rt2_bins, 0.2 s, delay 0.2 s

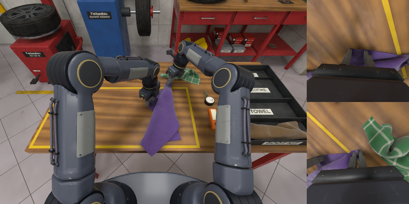R 655 -93 26, 0 30 -95, 71 -67 -22, 6. L 516 17 15, 0 0 -100, 81 -58 0, 37. Base. Head 0 52. Camera 48 0 616, 61 0 -79, 0 -100 0

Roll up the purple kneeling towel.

0 128 128 128 128 128 128 240 129 127 128 128 128 128 215 128 128 128 128 128
